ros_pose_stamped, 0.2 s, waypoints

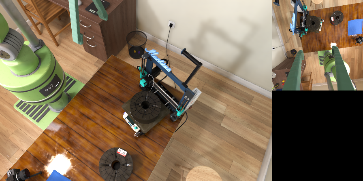R 481 213 689, 0 0 -100, 0 -100 0, 140. Camera 945 -162 1233, -25 38 -89, 84 55 0
pose: {position: {x: 0.4812, y: 0.2126, z: 0.6893}, orientation: {x: 1.000, y: 0.000, z: 0.000, w: 0.000}}
gripper: {position: 0.1400}

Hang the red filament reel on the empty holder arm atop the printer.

gripper: {position: 0.1000}
